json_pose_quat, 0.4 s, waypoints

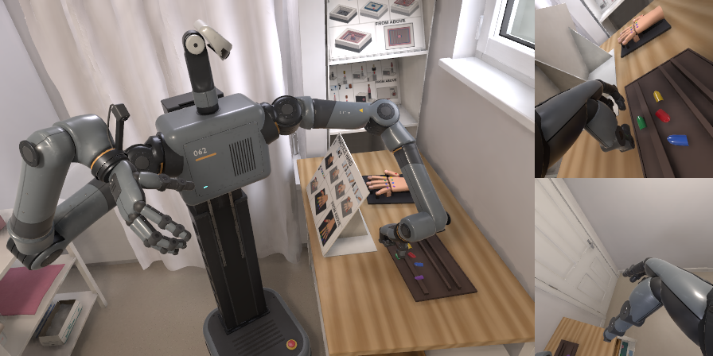R 449 -187 575, 23 77 -59, 88 -43 -22, 96, tips 17 -13 122, 29 106 123, 6 107 125, -18 107 121. L 356 442 43, -1 -1 -100, 98 -20 -1, 15, tips 17 -24 107, 26 -66 108, 6 -44 74, -13 -40 65. Base. Camera 965 -244 953, -76 33 -56, 46 88 -11
{"right": {"position": [0.449, -0.187, 0.575], "rotation": [0.316, -0.782, -0.430, -0.322], "gripper": 0.096, "thumb": [0.017, -0.013, 0.122], "index": [0.029, 0.106, 0.123], "middle": [0.006, 0.107, 0.125], "ring": [-0.018, 0.107, 0.121]}, "left": {"position": [0.356, 0.442, 0.043], "rotation": [0.001, -0.773, -0.634, 0.005], "gripper": 0.015, "thumb": [0.017, -0.024, 0.107], "index": [0.026, -0.066, 0.108], "middle": [0.006, -0.044, 0.074], "ring": [-0.013, -0.040, 0.065]}, "base": [0.000, 0.000, 0.000]}

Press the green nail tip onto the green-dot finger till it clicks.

{"left": {"position": [0.359, 0.440, 0.039], "rotation": [-0.002, -0.773, -0.634, 0.002], "gripper": 0.018, "thumb": [0.017, -0.023, 0.107], "index": [0.026, -0.070, 0.109], "middle": [0.006, -0.043, 0.075], "ring": [-0.013, -0.040, 0.066]}}
